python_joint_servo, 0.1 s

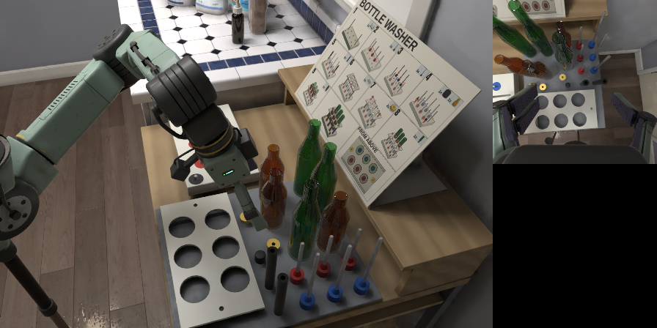R joints -43 109 60 116 -98 -101 -73, 663 -137 1059, 39 -3 -92, -8 -100 0, 116. Torso joints 614. Base. Camera 526 -566 1582, 20 68 -70, 96 -27 1
arm.servo_j([-0.745, 1.899, 1.050, 2.017, -1.710, -1.754, -1.270])
arm.gripper.move(0.116)
torso.move(0.614)
base.move(0.000, 0.000, 0.000)

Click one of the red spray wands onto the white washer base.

arm.servo_j([-0.709, 1.843, 1.142, 2.019, -1.581, -1.675, -1.220])
arm.gripper.move(0.076)
